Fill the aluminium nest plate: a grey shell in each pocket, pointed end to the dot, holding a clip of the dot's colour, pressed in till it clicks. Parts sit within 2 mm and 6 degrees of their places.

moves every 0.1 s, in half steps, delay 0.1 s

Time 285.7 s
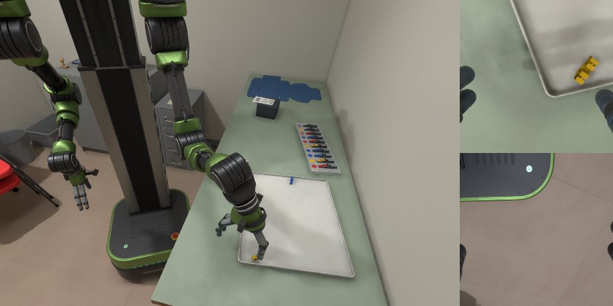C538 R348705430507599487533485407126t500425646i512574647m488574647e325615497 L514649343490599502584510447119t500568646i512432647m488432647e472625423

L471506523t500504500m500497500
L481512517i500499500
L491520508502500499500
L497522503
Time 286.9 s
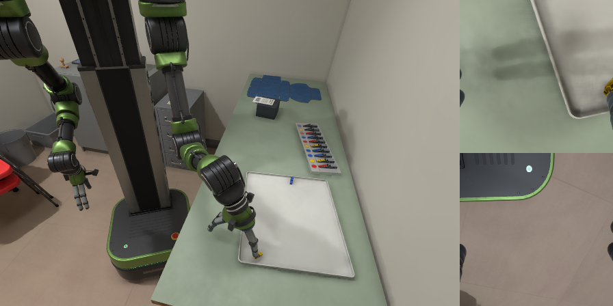C538 R348705430507599487533485407126t500425646i512574647m488574647e325615496 L511654348492600505584509446126t500575646i512426646m488426646e468628428

L504488509
L500476504
L500468500
L498472501
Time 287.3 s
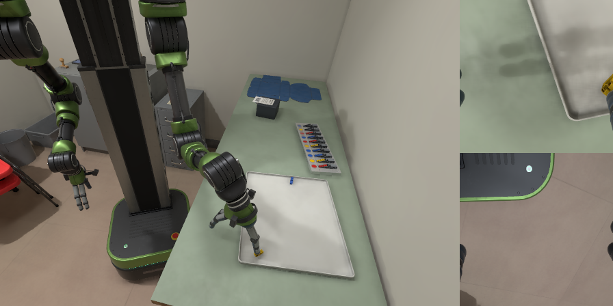C538 R348705430507599487533485407126t500425646i512574647m488574647e325615496 L511652349492600505584509446126t500575646i512426646m488426646e468628428

hold
hold
hold
hold
L504496498t500492500i500509500m500509500
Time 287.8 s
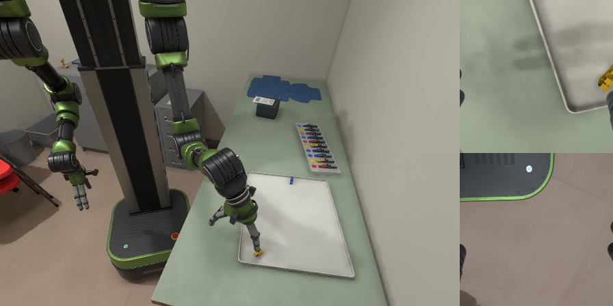C538 R348705430507599487533485407126t500425646i512574647m488574647e325615496 L511649349492600505584510446126t500575646i512426646m488426646e469628427

L510496493498500501500t500488500i500513500m500512500
L515494489496500502500i500512500m500511500
L519494488495500504500t500490499i500511499m500511499
L521494487t500489500i500512500m500511500
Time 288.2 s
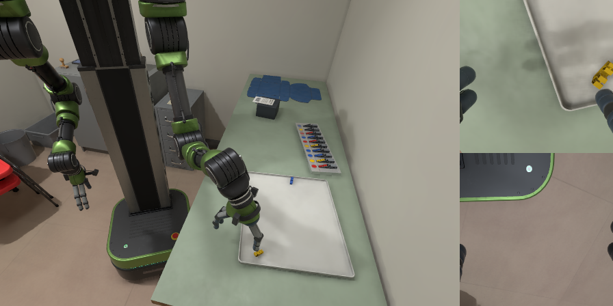C538 R348705430507599487533485407126t500425646i512574647m488574647e325615496 L513649348491600504584510446108t500563646i512439647m488438647e470627426

L522496484494498502500t500489500i500512500m500512500
L523496482494498502500t500489500i500513500m500512500
L524498481493498503500t500489500i500512500m500512500
L525502483t500489500i500512500m500512500
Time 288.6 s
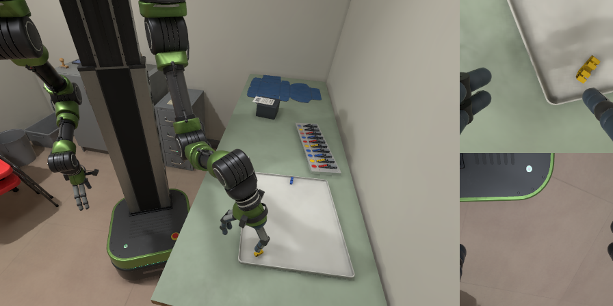C538 R348705430507599487533485407126t500425646i512574647m488574647e325615496 L517648345489599502584510447080t500550646i512454646m488453647e472626424

L525504483494500502500t500489500i500512500m500512500
L525506483494500502500t500489500i500512500m500512500
L523510484493500503500t500488500i500512500m500512500
L522512484t500488500i500512500m500512500
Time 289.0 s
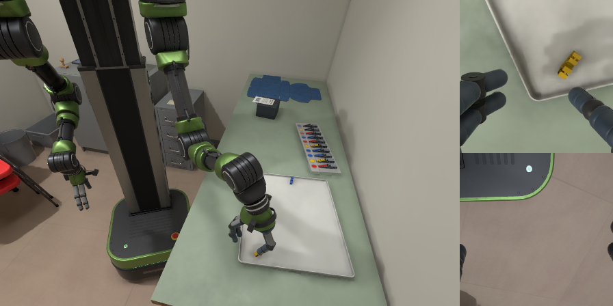C538 R348705430507599487533485407126t500425646i512574647m488574647e325615496 L521649341488599499584510447053t500537646i512468647m488467647e475624422

L520510485494500502500t500487500i500512500m500512500
L518508486494500502500t500487500i500512500m500512500
L515508489t500492500i500505500m500505500
L510506493t500494500i500505500m500505500
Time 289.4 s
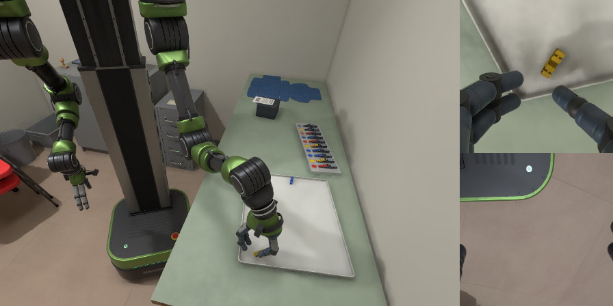C538 R348705430507599487533485407126t500425646i512574647m488574647e325615497 L525651339486599496584510446024t500521646i512482647m488480647e477623421

Lt500497499
Lt500494498i500505499m500505499
Lt500498499i500501499m500501499
Lt500496499i500503499m500503499
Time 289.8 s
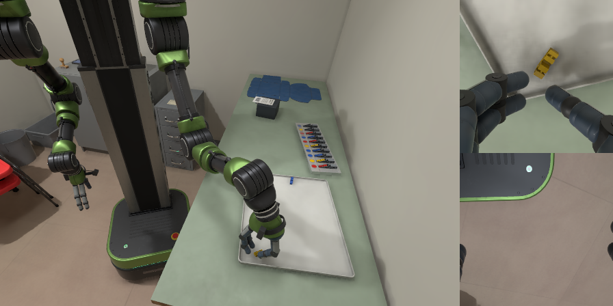C538 R348705430507599487533485407126t500425646i512574647m488574647e325615497 L526652338486599495584509446014t500516645i512486646m488484646e478622421

Lt500501501i500499501m500500501
Li500499501m500500501
hold
L499500503
L500504504501498502500
L500508504
L500514504
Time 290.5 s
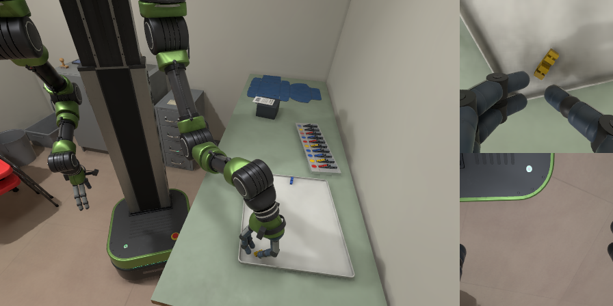C538 R348705430507599487533485407126t500425646i512574647m488574647e325615497 L526653338485599495584510447014t500516645i512485647m488485647e478622421

L500518504498500501500
L499522503
L499522503
L498518501
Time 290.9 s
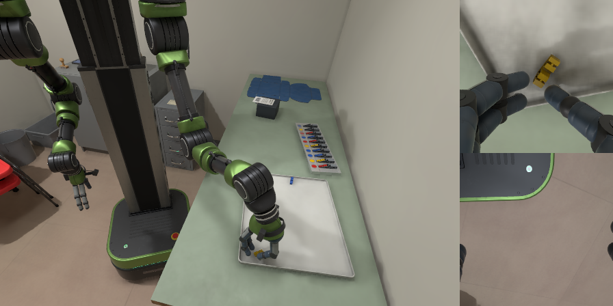C538 R348705430507599487533485407126t500425646i512574647m488574647e325615497 L526656338485599495584510447014t500516645i512485647m488485647e477623422

L499512503
L499506503
hold
hold
Lt500496500i500505500m500506500
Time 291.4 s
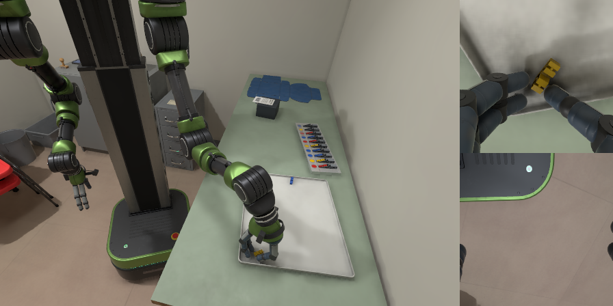C538 R348705430507599487533485407126t500425646i512574647m488574647e325615496 L526658338485599494584510447014t500516645i512485647m488485647e477623423

hold
Lt500496500i500505500m500506500
Lt500496501i500506500m500506500
Lt500501501i500501500m500506500
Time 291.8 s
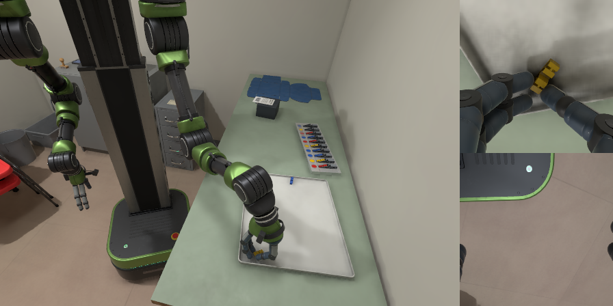C538 R348705430507599487533485407126t500425646i512574647m488574647e325615496 L526658338485599494584510447005t500512645i512489647m488490647e477623423

Lt500499499i500503499m500502499
Lt500496497i500505497m500502498
Lt500494497i500506497m500502498
L498490501m500503499
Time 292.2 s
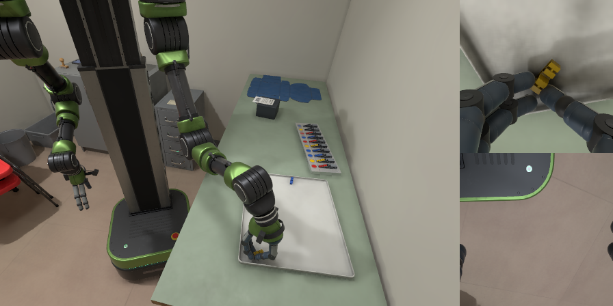C538 R348705430507599487533485407126t500425646i512574647m488574647e325615496 L526658338485599494584510447002t500511644i512490647m488495646e477623423

L499470503i500506498m500502499
L511448521501492502500
L529432557500478504500t500496499
L548430597496462506500
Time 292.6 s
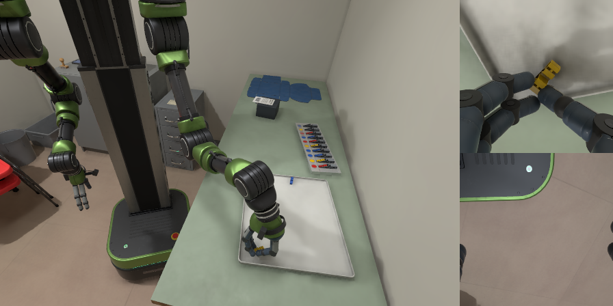C538 R348705430507599487533485407126t500425646i512574647m488574647e325615496 L527653340484599494585511449000t500510644i512490647m488497645e478623422

L560440627493448509500
L566452641492440512500
L571462648492436512500
L572470650491434510500
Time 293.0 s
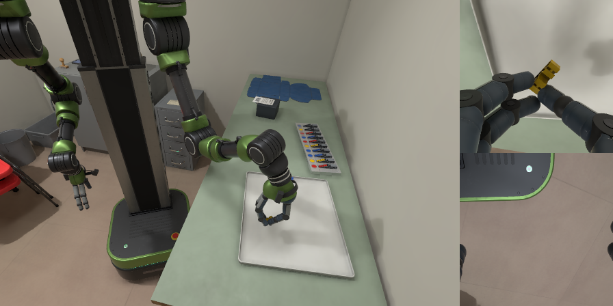C538 R348705430507599487533485407126t500425646i512574647m488574647e325615497 L537643360482597485596514475000t500510644i512490647m488497644e480626430

L570474650491432508500
L570478650491430508500
L570482650490430507500
L570484650490428507500
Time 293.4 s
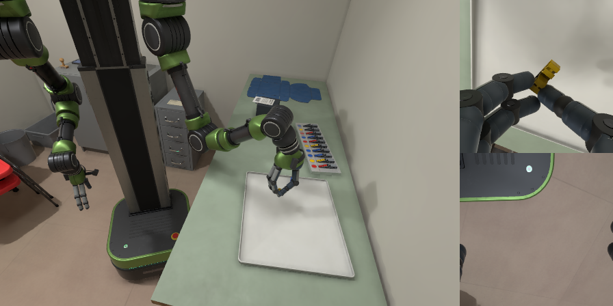C538 R348705430507599487533485407126t500425646i512574647m488574647e326615497 L549639385486595472597519513000t500510644i512490647m488497644e482629441

L568488651489428505500
L568488649488428503500
L570490649487428501500
L570492649487428501500
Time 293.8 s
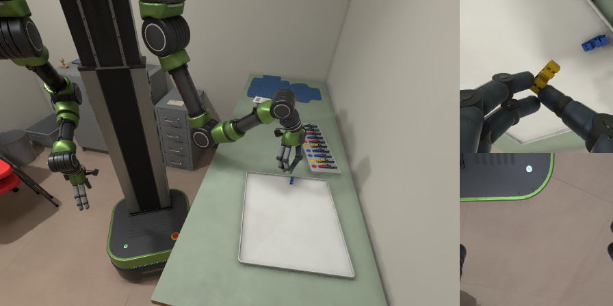C538 R348705430507599487533485407126t500425646i512574647m488574647e325615497 L561637410497592461583524550000t500510644i512490647m488497644e484631450

L567496648488430498500
L567498648488430497500
L567498648489432494500
L569500647489432494500
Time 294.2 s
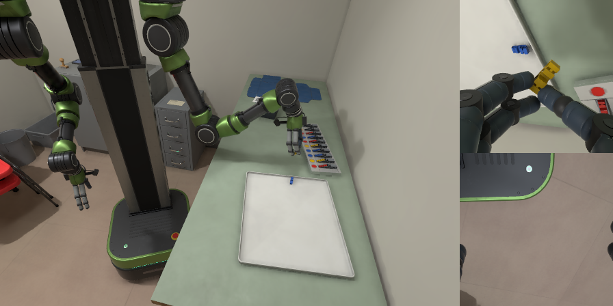C538 R348705430507599487533485407126t500425646i512574647m488574647e325615497 L574636435515589456556529578000t500510644i512490647m488497644e486631458

L569502647491434493500
L569506647491436493500
L569506647490436491500i500508497
L569508647491438489500
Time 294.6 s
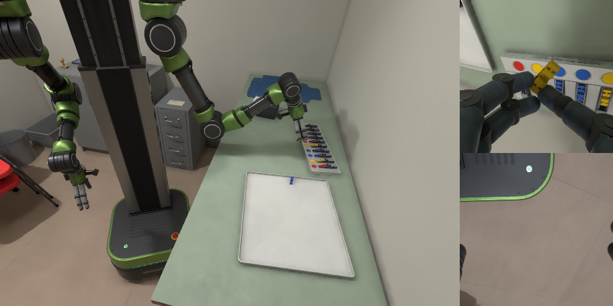C538 R348705430507599487533485407126t500425646i512574647m488574647e325615497 L586637460534585460524533591000t500510644i512490647m488497644e489630465

L569512647493440488500
L569516647493442488500
L569524647495442487500
L565530638495446487500
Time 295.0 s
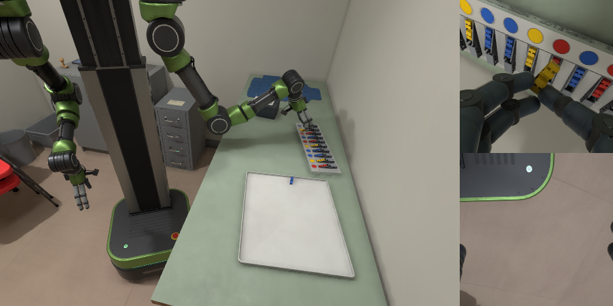C538 R348705430507599487533485407126t500425646i512574647m488574647e326615497 L599639485552580471494538592000t500510645i512490647m488497644e494627472

L559536625497454488500
L546540598498466490500
L529538564499478494500
L514530533
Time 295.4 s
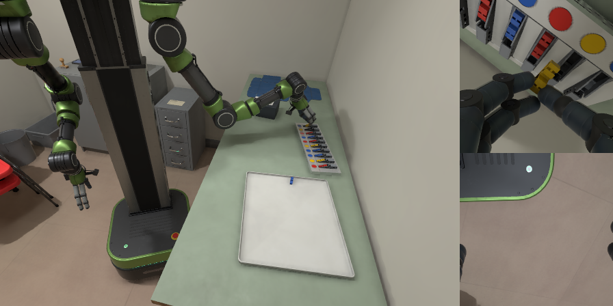C538 R348705430507599486533485407126t500425646i512574647m488574647e326615497 L609645506562576483473541587000t500510645i512490647m488497644e499624478

L505516513
hold
hold
L499498498
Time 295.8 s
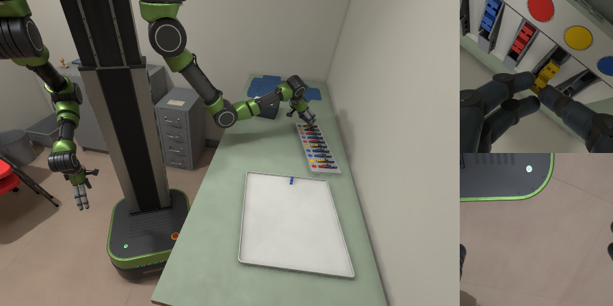C538 R348705430507599487533485407126t500425646i512574647m488574647e326615497 L610649509564576485471541586000t500510645i512490647m488497644e500623479

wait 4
L498498496
hold
hold
hold
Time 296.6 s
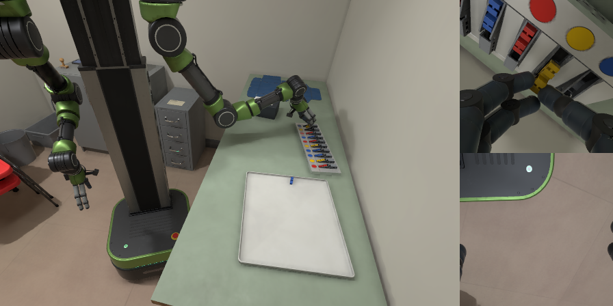C538 R348705430507599486533485407126t500425646i512574647m488574647e326615497 L610648509564576485471541586000t500510645i512490647m488497644e500623479

L497508503487502499500
L499516507473504498500
L499518507473504498500
L498512505482504499500
L497508503
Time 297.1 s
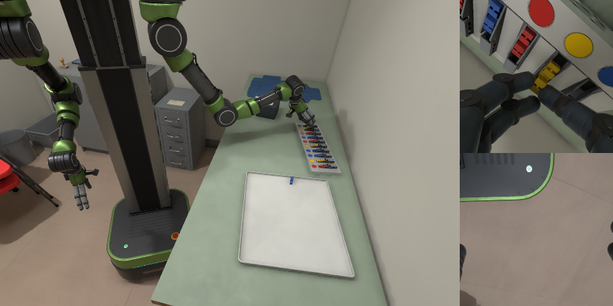C538 R348705430507599487533485407126t500425646i512574647m488574647e326615497 L610651509564573476473550582000t500510645i512490647m488497644e500623482

L499504503
L499502503503500501500
L499500503507496501500
L497500499518490501500
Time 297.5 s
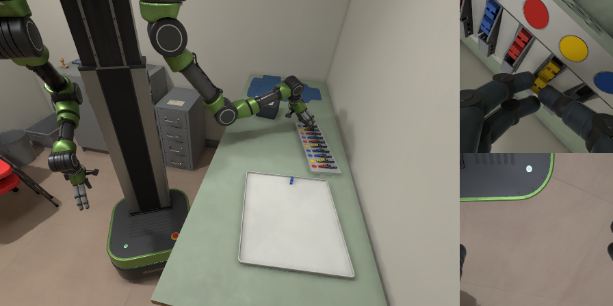C538 R348705430507599487533485407126t500425646i512574647m488574647e326615497 L610652510564573473474553581000t500510645i512490647m488497644e500622483

L498500494525484502500
L502500488528486514500t500498499i500507497m500499500
L506500489525490528500t500499500i500506498m500498501
L509502492517494541500t500500501i500505498
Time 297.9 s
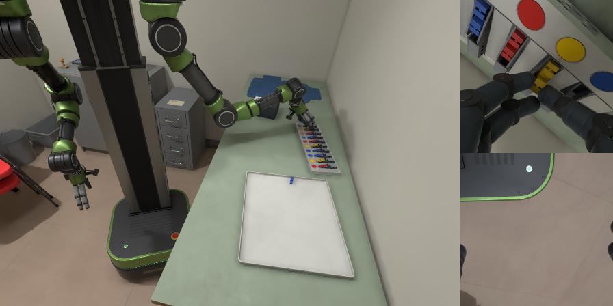C538 R348705430507599486533485407126t500425646i512574647m488574647e326615497 L610653510563577486467542584000t500510645i512490647m488497644e500623479

L509502496510496544500t500499500m500498501
L506500499503498533500
L502498499
hold
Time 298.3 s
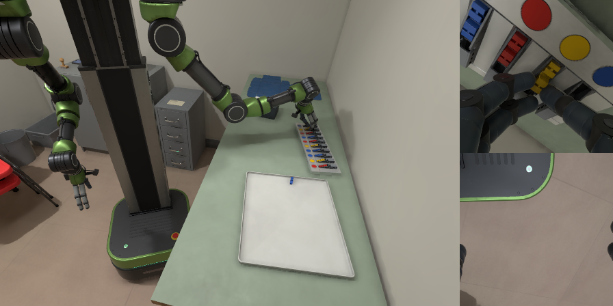C538 R349705430507599487533485407126t500425646i512574647m488574647e326615497 L611653509544589494456527586002t500511646i512490647m488495645e512615479

hold
hold
Li500503499
Lt500499500i500501500
